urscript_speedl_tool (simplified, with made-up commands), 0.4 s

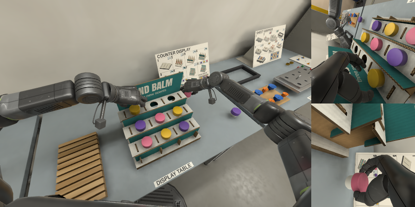R 203 530 549, 6 88 47, -99 0 13, 43, tips 15 18 124, 24 76 126, 6 76 125, -9 40 58, -21 39 53. L -99 410 351, -7 88 47, -99 0 -15, 56, tips 15 -11 124, 24 -83 125, 6 -83 125, -10 -41 66, -21 -40 60. Base. Head 4 49. Camera 1472, 0 75 66, 100 0 0

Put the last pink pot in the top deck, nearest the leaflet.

right: speedl(in_tool([-0.010, -0.013, -0.039, -0.03, -0.02, -0.06]), a=5)
right: rq_move(181)
right: set_thumb([0.000, 0.000, 0.000])
right: set_index([0.000, 0.000, 0.000])
right: set_middle([0.000, 0.000, 0.000])
right: set_ring([-0.002, 0.004, -0.005])
right: set_little([-0.001, 0.003, -0.003])
left: speedl(in_tool([0.000, 0.000, 0.000, 0.00, 0.00, 0.00]), a=5)
left: rq_move(105)
left: set_thumb([0.000, 0.000, 0.000])
left: set_index([0.000, 0.000, 0.000])
left: set_middle([0.000, 0.000, 0.000])
left: set_ring([0.000, 0.000, 0.000])
left: set_little([0.000, 0.000, 0.000])
set_base([0.000, 0.000, 0.000])
set_head([0.00, 0.00])
